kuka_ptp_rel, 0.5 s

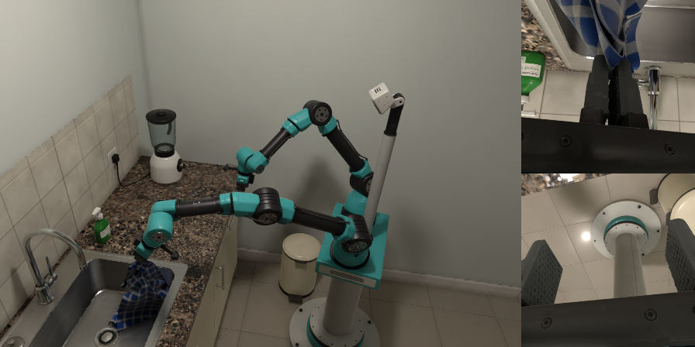R joints -36 43 100 -24 46 45, 584 73 987, 9 4 -100, 14 -99 -2, 94. L joints 26 45 43 -7 56 153, 731 706 1059, 48 5 -87, -5 100 3, 5. Camera 13 1561 2135, 26 -80 -55, -94 -34 5

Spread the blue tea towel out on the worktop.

R: PTP_REL {A1 0.78, A2 -6.14, A3 8.90, A4 -5.85, A5 -9.81, A6 -7.55}
L: PTP_REL {A1 -2.29, A2 -9.06, A3 2.31, A4 5.65, A5 3.88, A6 -13.54}
L: GRIP(0.1)
